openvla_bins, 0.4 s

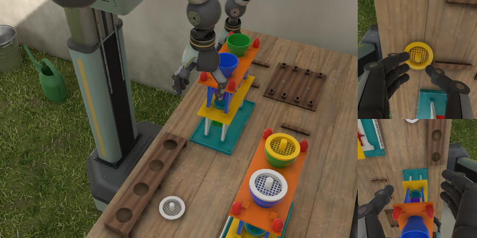R 57 -76 948, 1 69 73, -90 -32 31, 86, tips 0 -53 145, 23 51 147, 0 51 147, -23 51 147. L 195 -236 1421, -2 68 74, 90 34 -29, 29, tips 0 24 145, 23 -22 147, 0 -22 147, -23 -22 146. Base. Camera 943, -1 -69 -72

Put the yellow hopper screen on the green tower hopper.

109 193 152 128 128 128 175 128 128 128 128 128 128 128 128 128 128 128 128 128 128 128 128 128 128 58 128 128 128 128 128 128 128 128 128 128 128 128 128 128 128
